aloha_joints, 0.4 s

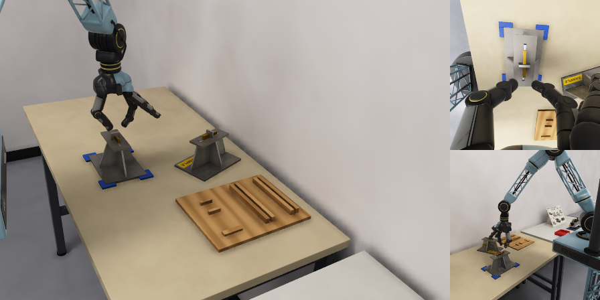R joints -32 27 12 118 -10 32 44, 490 389 1000, 5 4 -100, 99 13 5, 26, tips 0 -26 176, 30 124 158, 0 24 178, -30 125 157. Torso joints 561. Camera 269 -901 1614, 37 79 -48, 92 -39 6
[-0.563, 0.473, 0.208, 2.064, -0.181, 0.561, 0.769, 0.17, 0.000, -0.026, 0.176, 0.030, 0.124, 0.158, 0.000, 0.024, 0.178, -0.030, 0.125, 0.157, 0.561]

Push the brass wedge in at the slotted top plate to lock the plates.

[-0.536, 0.372, 0.238, 2.026, -0.135, 0.702, 0.728, 0.17, 0.000, -0.026, 0.176, 0.030, 0.124, 0.158, 0.000, 0.024, 0.178, -0.030, 0.124, 0.157, 0.561]
